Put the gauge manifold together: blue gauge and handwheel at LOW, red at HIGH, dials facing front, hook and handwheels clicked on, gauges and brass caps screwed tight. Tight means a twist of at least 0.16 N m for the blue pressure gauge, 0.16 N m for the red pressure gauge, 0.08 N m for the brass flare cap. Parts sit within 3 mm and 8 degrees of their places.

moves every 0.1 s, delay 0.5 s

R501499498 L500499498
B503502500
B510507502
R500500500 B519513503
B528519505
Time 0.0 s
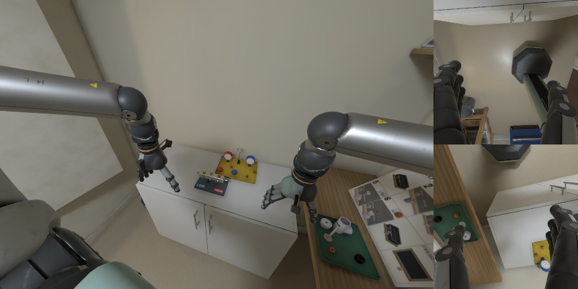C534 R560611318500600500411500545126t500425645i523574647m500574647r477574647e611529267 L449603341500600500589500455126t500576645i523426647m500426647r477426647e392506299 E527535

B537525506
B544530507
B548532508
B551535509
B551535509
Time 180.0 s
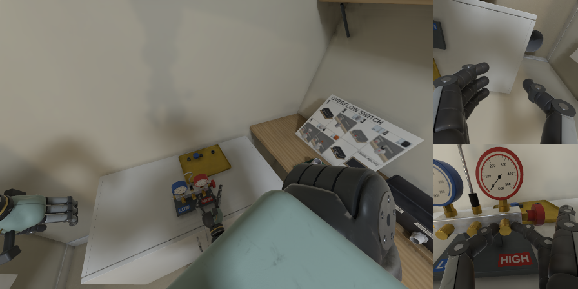C545 R487667329464500593593492536016t500481645i523585643m500516647r477585643e567622227 L389609283491598517412500452052t500536645i523466647m500466647r477466647e371523204 E460546

R501499499522500445500i500511492r500511492
R501499500521500446500i500516488r500513489
R500500500522501446500t500503500m500496500
R500500500522500447500t500504500m500495500
R500499500515500463500m500495500
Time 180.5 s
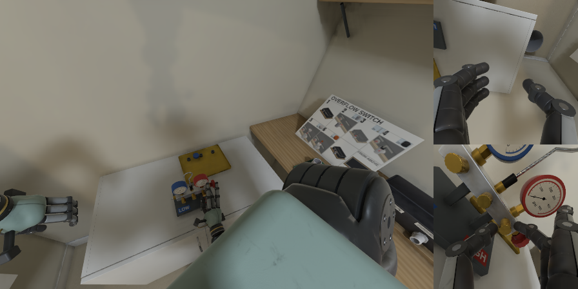C545 R487667329463500593534407513024t500478645i523585643m500520647r477589640e573626236 L389609283491598517412500452052t500536645i523466647m500466647r477466647e371523204 E460546

R501499500506500484500t500504500m500496500
Rt500504500m500497500
Rt500505498i500501499m500490496r500504496
Rt500513495i500498502m500478490r500501499
R501500499493500517500t500517492i500494505m500472485r500498502e498500498
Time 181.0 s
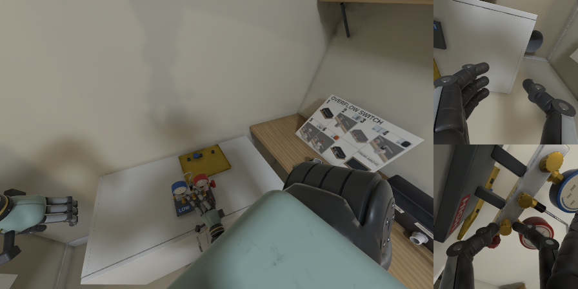C545 R487666329463499593441423476018t500481645i523601631m500517647r477598633e576628245 L389609283491598517412500452052t500536645i523466647m500466647r477466647e371523204 E460546

R501500499484500539500t500515493i500492506m500476488r500495504
R502500498479500552500t500516493i500492506r500495504
R502500498478500555500t500515494i500494504r500495504
R502500499478500555500i500493504
R502500498479500554500i500494504m500477489r500497502
R502500499478500555500i500493504
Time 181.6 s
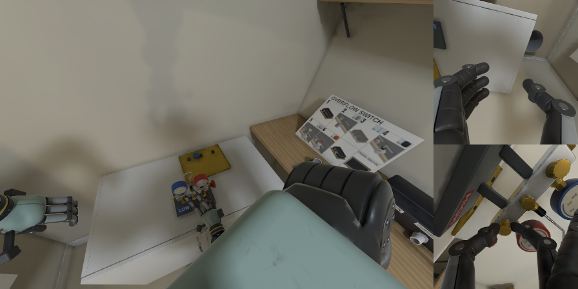C545 R486666329463500593443421477013t500483644i523599633m500514646r477596635e576628246 L389609283491598517412500452052t500536645i523466647m500466647r477466647e371523204 E460546

R501500499478500555500i500494503e492495484
R502500498478500555500i500496502r500498501
R502500499479500554500i500497502
R502500499478500555500i500496502m500478490r500498501
R502500498479500554500t500513495i500497501m500480491r500498501
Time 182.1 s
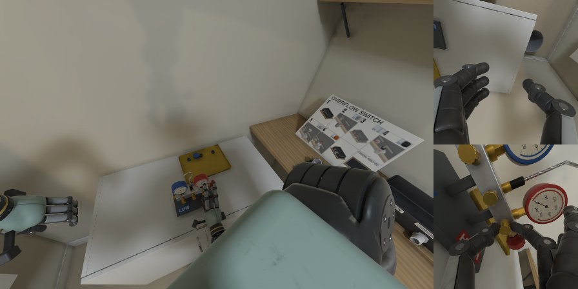C545 R487666329464500593538409515012t500483644i523588640m500513646r477590639e573626236 L389609283491598517412500452052t500536645i523466647m500466647r477466647e371523204 E460546

R502500498486500537500t500506498i500499500m500491497r500499500
Rt500499500i500503498m500499500r500501500
R502500499506499486500m500501500
R502499499515500461500e512506515
R501499500520500448500t500500499i500501500m500500499
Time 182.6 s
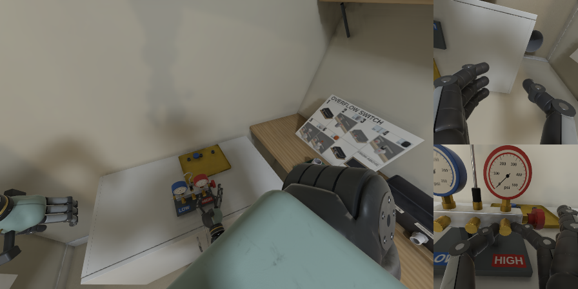C545 R487667329464500593593498536012t500483644i523581644m500513646r477587641e567623227 L389609283491598517412500452052t500536645i523466647m500466647r477466647e371523204 E460546

R501499500522500446500t500499499m500501499r500501499
R501499500522500446500t500497499m500503499
R501499500522500445500t500497500r500500499
R501499500522500445500i500501499
R501500500521501447500t500499501i500510494m500502501r500511492
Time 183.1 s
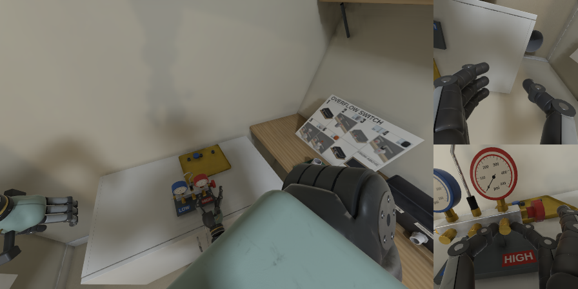C545 R487667329464500593593503536017t500481645i523582643m500516647r477588641e568623227 L389609283491598517412500452052t500536645i523466647m500466647r477466647e371523204 E460546

R500499500521501447500i500513492m500502501r500511492
R500499499522500445500t500499501i500518487m500501501r500518486
R500500500521500446500t500503500m500497500e506506521
R501500500521500447500t500505500m500495500r500512490
R501499500515500462500m500495500
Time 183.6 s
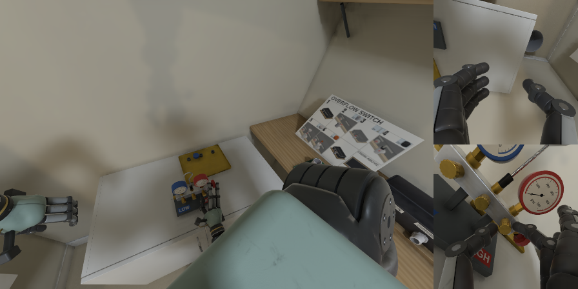C545 R487667328463500593543411517022t500479644i523583643m500518646r477584643e573626236 L389609283491598517412500452052t500536645i523466647m500466647r477466647e371523204 E460546

R501499500506500485500t500505500m500496500
Rt500502499m500497499
Rt500509496i500497503m500485494r500502498
Rt500516493i500494505m500475488r500499501
R501500499493500517500t500516493m500475488r500496504
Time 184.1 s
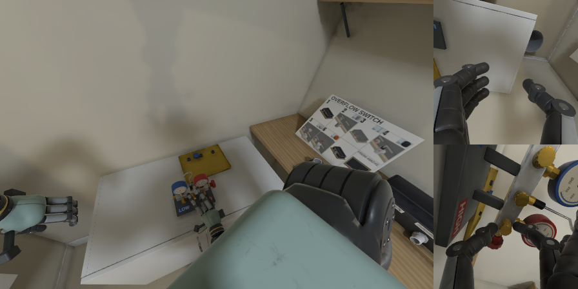C545 R487666329463500593446419478020t500480645i523601630m500517647r477597634e576628246 L389608283491598517412500452052t500536645i523466647m500466647r477466647e371523204 E460546

R501500499484500539500t500517493i500494505r500495504
R501500499480500551500t500516493i500494505r500494504
R501500499479500554500i500493505r500494504
R501500499478500555500t500515494i500493505m500477489
R501499499478500555500r500495503
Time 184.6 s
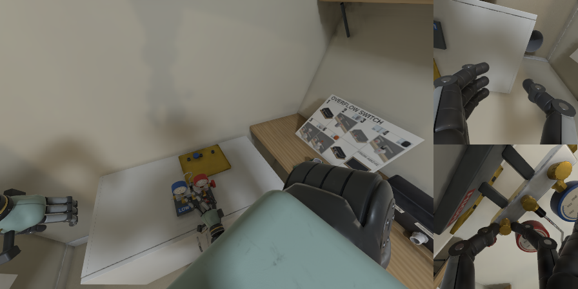C545 R487666329463500593435428474014t500483644i523601630m500514646r477598633e577629248 L389608283491598517412500452052t500536645i523466647m500466647r477466647e371523204 E460546

R502499499478500555500i500495503r500495503e494495485
R502500499478500555500r500495503
R501500499479500554500m500478490r500496502
R501500499479500555500i500497502
R501500499478499556500t500514494i500497502m500479490r500498501
